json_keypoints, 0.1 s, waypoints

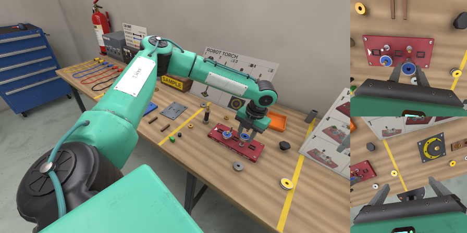R 629 -74 233, 0 0 -100, 0 -100 0, 110. L 623 226 82, 0 1 -100, 3 -100 -1, 38. Base. Head 50 40. Camera 111 66 575, 49 58 -65, 76 -64 0
{"right": {"points": [629.5, -73.4, 352.6, 629.3, -8.5, 232.5, 629.2, -138.5, 232.7]}, "left": {"points": [623.0, 225.0, 201.9, 623.4, 196.9, 81.6, 621.8, 255.2, 82.1]}, "base": [0.0, 0.0, 0.000], "head": [0.871, 0.700]}

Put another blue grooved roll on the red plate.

{"right": {"points": [629.6, -73.1, 352.9, 629.5, -8.2, 232.9, 629.5, -138.2, 233.0]}, "left": {"points": [624.7, 224.9, 195.8, 625.0, 201.8, 75.6, 623.6, 250.1, 76.0]}, "head": [0.854, 0.702]}
